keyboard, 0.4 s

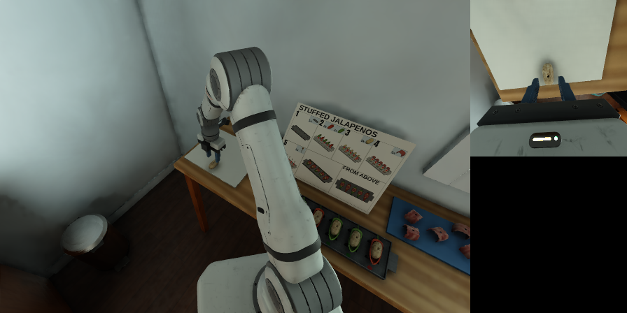R -95 675 595, 0 100 0, 80 0 -60, 39. Base. Head -9 48. Camera 1568, 0 75 66, 100 0 0

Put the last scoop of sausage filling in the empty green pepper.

> f4
